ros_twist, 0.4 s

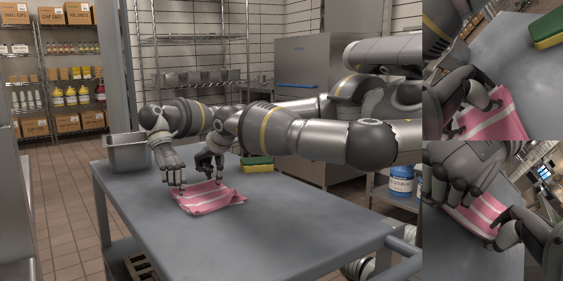R 774 -294 882, 0 0 -100, -6 100 0, 17, tips 13 19 104, 13 60 106, 5 37 62, -8 34 55, -18 33 50. L 664 -298 882, 0 0 -100, -6 100 0, 17, tips 13 -19 104, 13 -61 105, 6 -36 63, -8 -34 56, -18 -33 50. Camera 1069 449 1201, -46 -85 -24, -87 48 -4

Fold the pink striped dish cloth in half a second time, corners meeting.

right_twist: {linear: {x: 0.000, y: -0.059, z: 0.141}, angular: {x: 0.00, y: 0.00, z: 0.00}}
right_gripper: {position: 0.032}
right_thumb: {thumb_x: 0.000, thumb_y: -0.018, thumb_z: 0.000}
right_index: {index_x: 0.000, index_y: 0.016, index_z: 0.000}
right_middle: {middle_x: 0.000, middle_y: 0.000, middle_z: 0.000}
right_ring: {ring_x: 0.000, ring_y: 0.000, ring_z: 0.000}
right_little: {little_x: 0.000, little_y: 0.000, little_z: 0.000}
left_twist: {linear: {x: 0.005, y: 0.034, z: 0.123}, angular: {x: 0.01, y: 0.00, z: -0.02}}
left_gripper: {position: 0.031}
left_thumb: {thumb_x: 0.000, thumb_y: 0.017, thumb_z: 0.000}
left_index: {index_x: 0.000, index_y: -0.016, index_z: 0.000}
left_middle: {middle_x: 0.000, middle_y: 0.000, middle_z: 0.000}
left_ring: {ring_x: 0.000, ring_y: 0.000, ring_z: 0.000}
left_little: {little_x: 0.000, little_y: 0.000, little_z: 0.000}
